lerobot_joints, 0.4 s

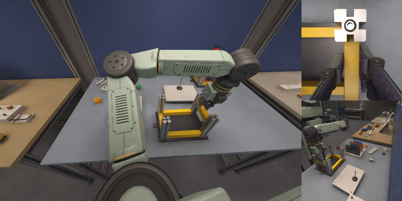R joints -4 113 76 114 76 96 -101, 492 -362 126, 22 -3 -98, -21 -98 -1, 21. Torso joints 617. Base. Camera 235 -22 500, 69 -19 -70, -27 -96 0
{"j1.pos": -3.7, "j2.pos": 113.2, "j3.pos": 76.1, "j4.pos": 114.1, "j5.pos": 75.5, "j6.pos": 95.6, "j7.pos": -100.6, "grip.pos": 18, "t1.pos": 617.1, "forward.pos": 0.0, "left.pos": 0.0, "turn_left.pos": 0.0}

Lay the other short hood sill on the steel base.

{"j1.pos": -3.6, "j2.pos": 108.5, "j3.pos": 83.0, "j4.pos": 119.1, "j5.pos": 82.6, "j6.pos": 90.3, "j7.pos": -104.1, "grip.pos": 10, "t1.pos": 617.8, "forward.pos": 0.0, "left.pos": 0.0, "turn_left.pos": 0.0}
